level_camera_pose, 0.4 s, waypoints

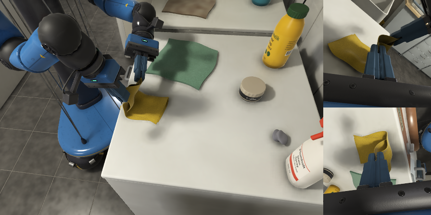R -126 462 367, 35 94 6, -90 31 32, 3. L -87 472 441, -5 28 -96, -90 -43 -8, 2. Camera 554, -4 82 57, 100 5 0
R469616342535594506410531532003 L478618360495528404410457492002

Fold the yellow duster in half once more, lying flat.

R474618340526596509408521533005 L483620358495543410424439476000
